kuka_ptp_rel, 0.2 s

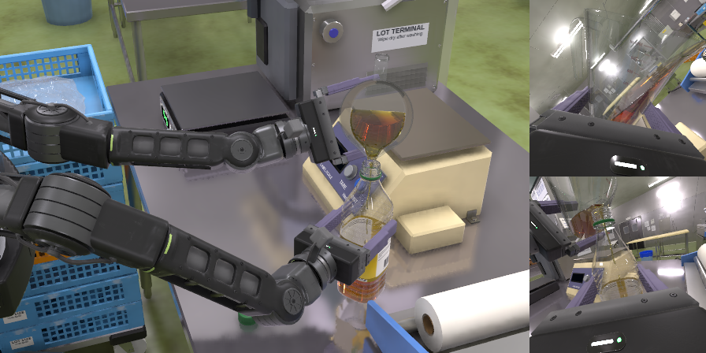R joints 47 54 22 77 83 53 35, 744 -327 158, 84 55 1, 55 -84 0, 79. L joints -57 107 -94 41 125 -20 79, 816 -206 296, 98 -8 18, 12 -51 -85, 107. Torso joints 531. Camera 270 -1213 895, 26 80 -55, 95 -32 -1

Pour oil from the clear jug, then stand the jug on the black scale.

R: GRIP(75.2)
L: PTP_REL {A1 0.31, A2 0.41, A3 -0.47, A4 -0.51, A5 -0.24, A6 -0.64, A7 0.33}
L: GRIP(97.3)
